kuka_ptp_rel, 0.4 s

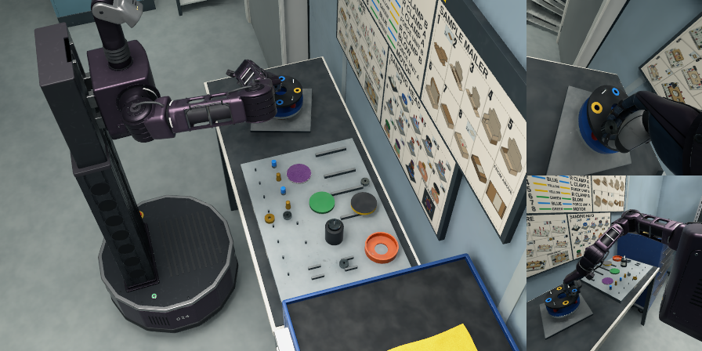R joints 100 21 -117 113 -129 49 -105, 464 56 120, -1 0 -100, 80 60 -1, 18, tips 12 24 104, 20 55 105, 5 54 104, -8 33 50, -18 33 45. Torso joints 590. Base. Camera 129 -1400 1577, 12 61 -78, 96 -28 -7

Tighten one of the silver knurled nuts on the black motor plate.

PTP_REL {A1 1.21, A2 -9.56, A3 -0.63, A4 -1.33, A5 3.67, A6 21.49, A7 33.17}
GRIP(2.7)
SET_thumb({thumb_x 0.0, thumb_y 1.0, thumb_z -0.5})
SET_index({index_x 0.0, index_y -0.9, index_z -0.5})
SET_ring({ring_x 0.1, ring_y 0.9, ring_z -1.2})
SET_little({little_x -0.3, little_y 1.1, little_z -1.5})
SET_torso({t1 1.1})
